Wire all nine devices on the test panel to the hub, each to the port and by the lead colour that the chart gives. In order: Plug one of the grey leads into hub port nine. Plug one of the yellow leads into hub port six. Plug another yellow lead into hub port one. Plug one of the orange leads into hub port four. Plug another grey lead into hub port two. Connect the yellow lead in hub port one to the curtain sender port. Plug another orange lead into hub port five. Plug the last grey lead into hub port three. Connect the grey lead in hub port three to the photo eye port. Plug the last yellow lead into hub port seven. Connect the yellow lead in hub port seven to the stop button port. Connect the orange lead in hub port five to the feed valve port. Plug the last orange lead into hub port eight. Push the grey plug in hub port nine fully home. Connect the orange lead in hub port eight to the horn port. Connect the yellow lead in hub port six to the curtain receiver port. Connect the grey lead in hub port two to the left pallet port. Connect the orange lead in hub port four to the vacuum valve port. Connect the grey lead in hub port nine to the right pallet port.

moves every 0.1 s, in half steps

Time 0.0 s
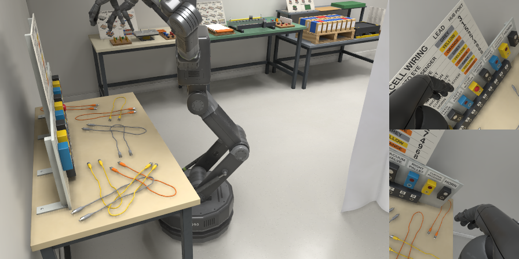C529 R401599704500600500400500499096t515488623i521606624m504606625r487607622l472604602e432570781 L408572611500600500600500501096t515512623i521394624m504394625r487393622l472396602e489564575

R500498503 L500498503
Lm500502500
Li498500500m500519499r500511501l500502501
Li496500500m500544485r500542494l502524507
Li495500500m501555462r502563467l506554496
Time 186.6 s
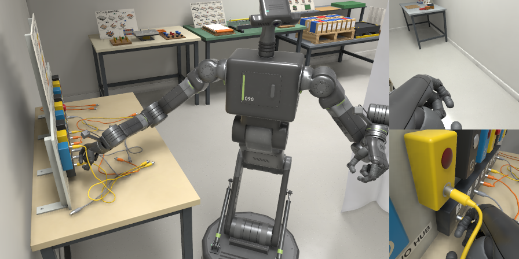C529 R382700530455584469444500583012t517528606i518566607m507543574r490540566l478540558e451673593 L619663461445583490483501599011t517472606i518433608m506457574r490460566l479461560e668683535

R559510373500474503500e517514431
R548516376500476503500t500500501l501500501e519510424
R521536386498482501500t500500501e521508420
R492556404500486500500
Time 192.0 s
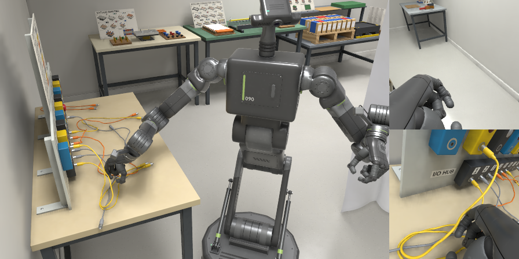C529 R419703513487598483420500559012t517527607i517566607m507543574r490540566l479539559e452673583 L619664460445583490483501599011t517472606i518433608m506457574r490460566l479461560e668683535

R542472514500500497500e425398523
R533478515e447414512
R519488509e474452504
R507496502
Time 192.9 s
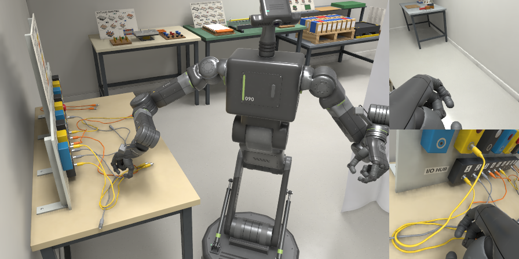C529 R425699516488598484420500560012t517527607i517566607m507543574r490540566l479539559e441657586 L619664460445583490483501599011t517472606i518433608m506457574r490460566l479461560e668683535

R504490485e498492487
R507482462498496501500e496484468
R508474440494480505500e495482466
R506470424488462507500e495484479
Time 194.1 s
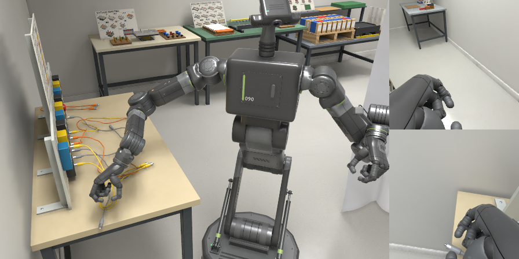C529 R419698474510588453402501481012t517527607i517566607m507543574r490540566l479540559e440653581 L619664460445583490483501599011t517472606i518433608m506457574r490460566l479461560e668683535

R489510458494490499500
hold
hold
hold
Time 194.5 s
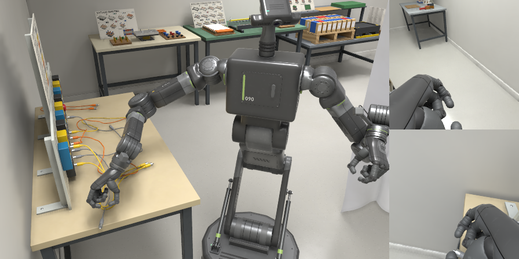C529 R419699470511587452402501479012t517527607i517566607m507543574r490540566l479540559e440654578 L619664460445583490483501599011t517472606i518433608m506457574r490460566l479461560e668683535

hold
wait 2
R500500503
hold
hold
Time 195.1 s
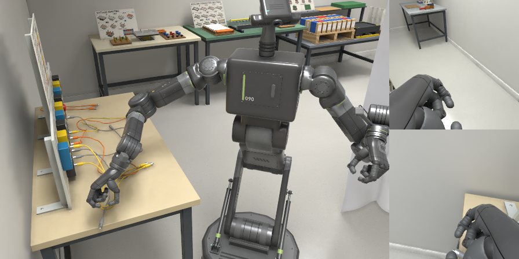C529 R418699470511587452402501479012t517527607i517566607m507543574r490540566l479539559e440654578 L619664460445583490483501599011t517472606i518433608m506457574r490460566l479461560e668683535

hold
B500501498
B503508487
B507520470
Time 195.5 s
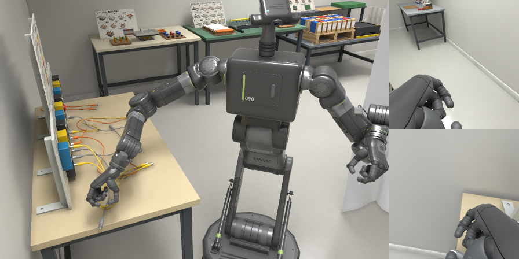C529 R418699472511587452402501480012t517527607i517566607m507543574r490540566l479539559e441654579 L618663459445583490484501599011t517472606i518433608m506457574r490460566l479461560e668683533

B512531452
B515538440
B517541436
B516539439
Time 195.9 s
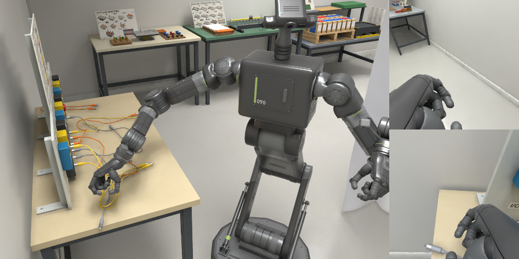C529 R415699487502587451400501498012t517527607i517566607m507543574r490540566l479539559e455654588 L610664439444583501502501600011t517472606i518433608m506457574r490460566l479461560e671683507

R494504502500500500500 B513532448
B509523462
B504511482
hold
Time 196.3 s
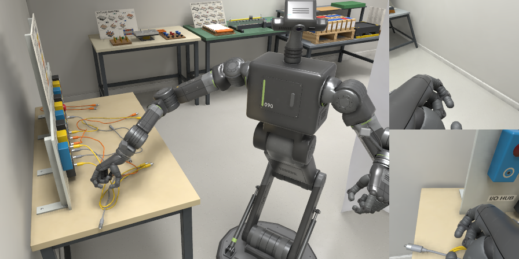C529 R414700496497587451400501507012t517527607i517566607m507543574r490540566l479539559e465654594 L604664429444583506511500599011t517472606i518433608m506457574r490460566l479461560e671683488

hold
hold
hold
hold
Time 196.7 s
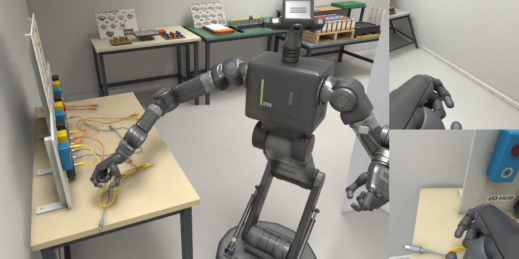C529 R413700496497587451400501507012t517527607i517566607m507543574r490540566l479540559e464654594 L603663431444583505511501599011t517472606i518433608m506457574r490460566l479461560e671683489

hold
R500498500
hold
hold
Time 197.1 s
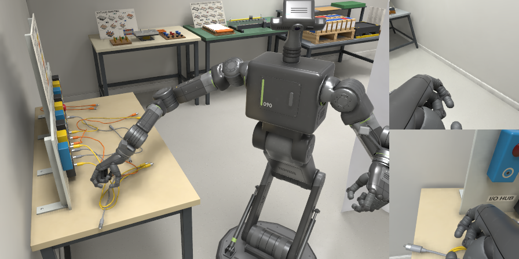C529 R413699496497587451400501507012t517527607i517566607m507543574r490540566l479540559e464654593 L604664430444583505511501599011t517472606i518433608m506457574r490460566l479461560e671683489

hold
R492508479498494501500
R482522459496488501500
R479544444492476499500
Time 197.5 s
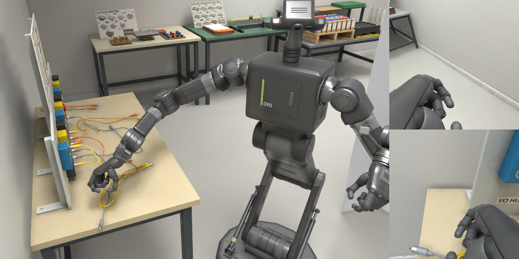C529 R411703491500586449400501501012t517527607i517566607m507543574r490540566l479539559e465655590 L604664430444583505511501599011t517472606i518433608m506457574r490460566l479461560e671683489

R479562441487468499500
R487562455490474500500
R495550476494486502500
R499524491
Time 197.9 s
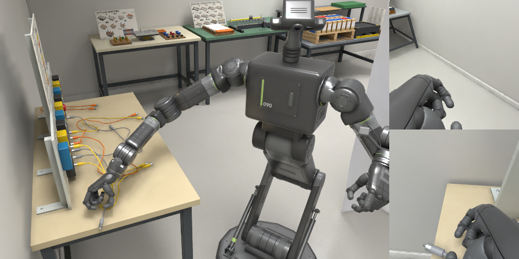C529 R409714482509583445401501485012t517527607i517566607m507543574r490540566l479540559e467659581 L603664430444583505511501599011t517472606i518433608m506457574r490460566l479461560e671683489

R502510499
hold
hold
R503506488500506500500
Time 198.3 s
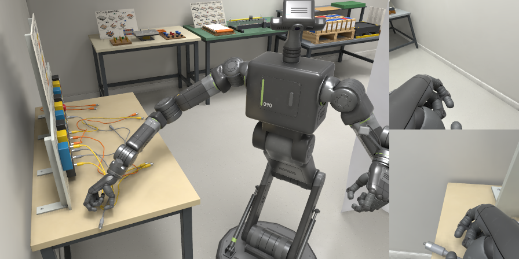C529 R409715482508583445401500485012t517527607i517566607m507543574r490540566l479540559e467660581 L604664430444583505511501599011t517472606i518433608m506457574r490460566l479461560e671683489

R505516476500510500500
R509524471500512500500
R507526475500512500500
R505528484500508500500
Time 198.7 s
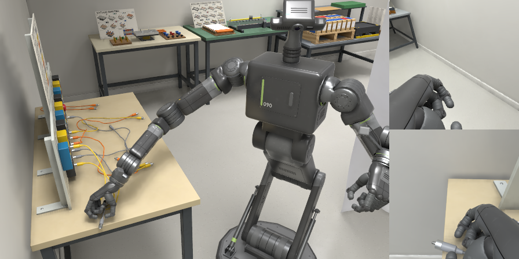C529 R411720477504583444400501493012t517527607i517566607m507543574r490540566l479540559e470663574 L604664430444583505511501599011t517472606i518433608m506457574r490460566l479461560e671683489

R503524490
R500518497501502502500
R500512500
hold
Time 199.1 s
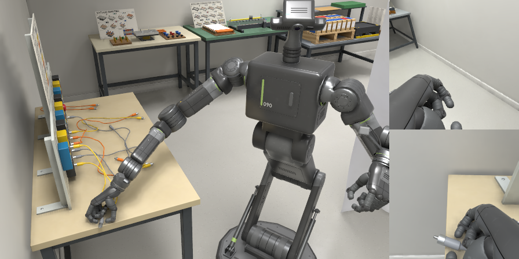C529 R411723476503583444400500495012t517527607i517566607m507543574r490540566l479539559e472665571 L604664430444583505511501599011t517472606i518433608m506457574r490460566l479461560e671683489

hold
Rt500503499i500498500
Rt500505500i500496501
Ri500496501
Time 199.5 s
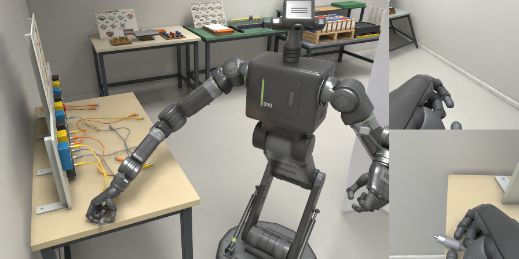C529 R411723476503583445400500495008t518531606i518563608m507543574r490540566l479539559e472665571 L604664430444583505511501599011t517472606i518433608m506457574r490460566l479461560e671683489

Rt500503500i501495500
Rt500502500i501494500
Ri501494500
Rt500501498i500496498
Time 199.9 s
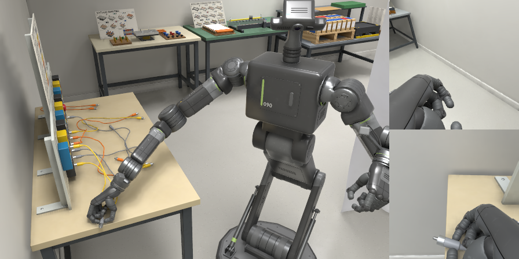C529 R411723476503583445400500495004t517532607i518559609m507543574r490540566l479539559e472665571 L604664430444583505511501599011t517472606i518433608m506457574r490460566l479461560e671683489

Rt501509495i502490494m500500497r500501498l500500498
Rt502516491i503485490r500500497
Rt501513494i502488493m500500497r500500497l501500497
Rt502513494i502488493m500500497r500500497
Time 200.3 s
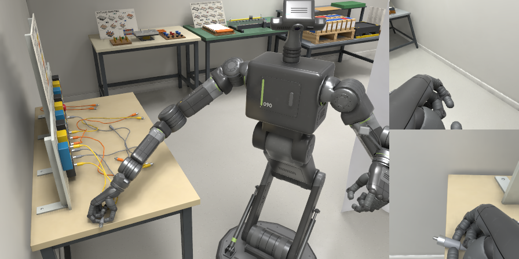C529 R411723476503583445400500495002t518534606i519557607m507544571r490540563l479540557e472665571 L604664430444583505511501599011t517472606i518433608m506457574r490460566l479461560e671683489

R500500500t502515492i503486492m500500497r500500497l501500498
Rt502517491i503485491m500500497r500500497l500500498
Rm500500497r500500497l500500498
Ri503484491m500500497l500500498
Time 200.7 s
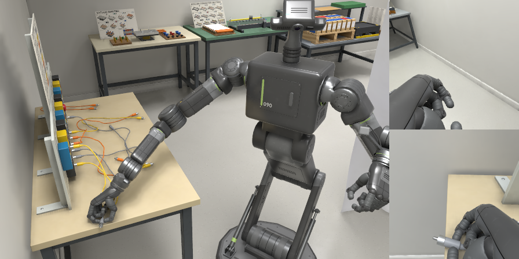C529 R411724476503583445400500495001t518534606i519557607m507544567r490540560l479540554e472665571 L604664430444583505511501599011t517472606i518433608m506457574r490460566l479461560e671683489

Rt501513494i502488494m500500497r500501497l500501498
R500490500t502512494m500500497l500501498
R501470502t501514493i502486492l500501498e488486514
R499440506499508498500t501510495i502489495m500501498r500501498e481478521
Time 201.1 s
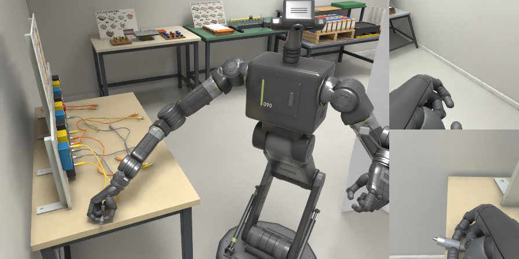C529 R411720476503583445400500495001t517534606i520557608m507544564r490541557l479541552e471664572 L603664430444583506511501599011t517472606i518433608m506457574r490460566l479461560e671683489

R498408511500522497500t501508496i501492496l500501499e481474521
R499396518502538496500t502509496i501491496m500501499r499501499e485476513
R500402527504550495500t502511495i501489494r499502499e487478502
R502416536504556492500t502513494i502487493
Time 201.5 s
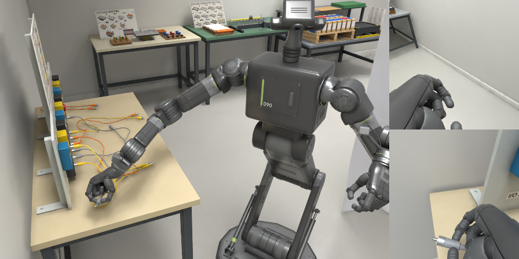C529 R410703480492584446402502518002t517534607i519557608m507545563r490542556l478542551e468659575 L604664430444583505511501599011t517472606i518433608m506457574r490460566l479461560e671683489

R501426546506558491500t502514492i502486491r500501500
R497434554504558492500t502516491i503485491
R496442562503560490500t503518490i503484490
R492450568501560492500t503517490
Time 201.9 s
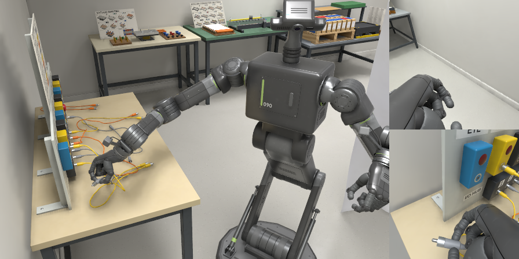C529 R409688493475586456421508561002t516534606i519557608m507545563r490543556l478542551e467656573 L604664430444583505511501599011t517472606i518433608m506457574r490460566l479461560e671683489

R489458573501558492500
R481468576501558492500e492480493
R475476578500560490500
R463486579499556491500
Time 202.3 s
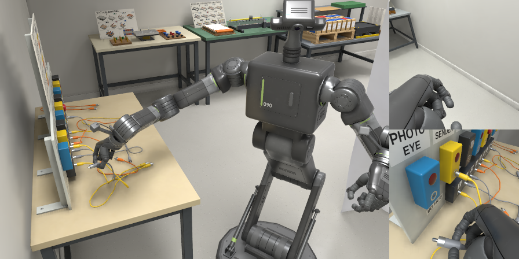C529 R404682509464588468452512587002t516534606i519557608m507545563r490543556l478542551e465653571 L604664430444583505511501599011t517472606i518433608m506457574r490460566l479461560e671683489

R446492579498546494500
R437496566499532496500t504516491i503485491
R443498534500516497500t503511494i502489494
R459498508
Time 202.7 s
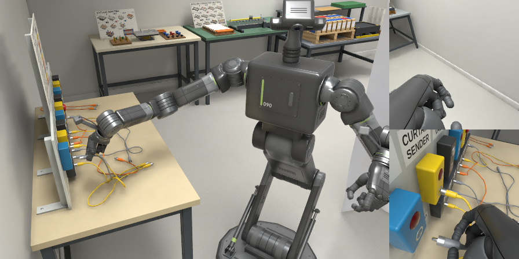C529 R392682519461589475471514595002t517534606i521557608m507545563r490543556l478542551e464649570 L603664430444583505511501599011t517472606i518433608m506457574r490460566l479461560e671683489

Rt502513493i502487493
R496498498i498488493
Rt502511494i499489494
Rt502508496i501492496
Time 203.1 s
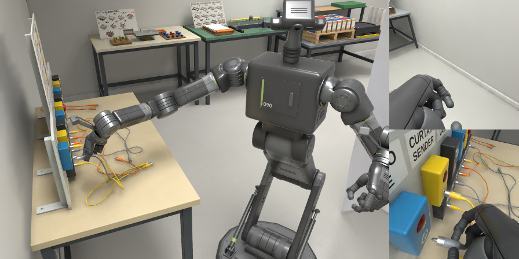C529 R391682519461589475471513595002t517534606i519557608m507545563r490543556l478542551e464648568 L604664430444583505511501599011t517472606i518433608m506457574r490460566l479461560e671683489

hold
hold
hold
hold
hold
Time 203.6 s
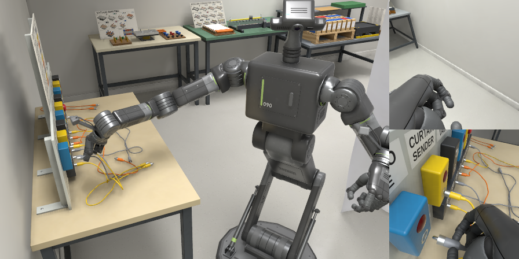C529 R391682519461589475470513595002t517534606i518557608m507545563r490543556l478542551e464648568 L603664430444583505511501599011t517472606i518433608m506457574r490460566l479461560e671683489

R497498500502498496500
R493498498502494493500
R491498494502494493500
R491498494501496494500
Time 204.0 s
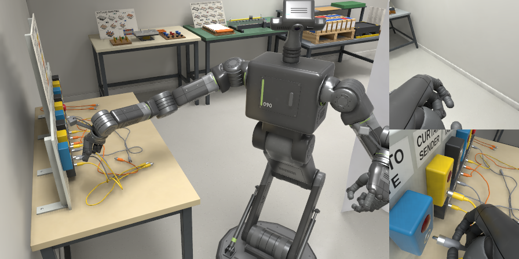C529 R390682518465590476468513594002t517534606i518557608m507545563r490543556l478542551e464647566 L603664430444583505511501599011t517472606i518433608m506457574r490460566l479461560e671683489

R491496494
R490498497
R492498499
R492498499500502503500
